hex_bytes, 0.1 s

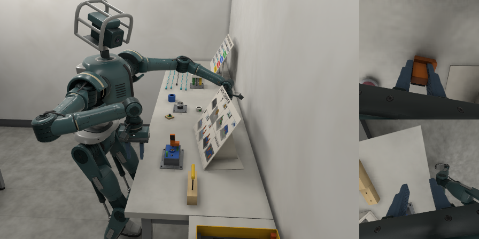R -163 668 1006, 0 100 0, -100 0 4, 39. L 289 818 1662, 0 100 0, -13 0 -99, 23. Base. Camera 851, 1 45 89, 100 -2 0

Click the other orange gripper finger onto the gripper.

800800800800800800A4F7FC7FC7CE800800800FFF800800800
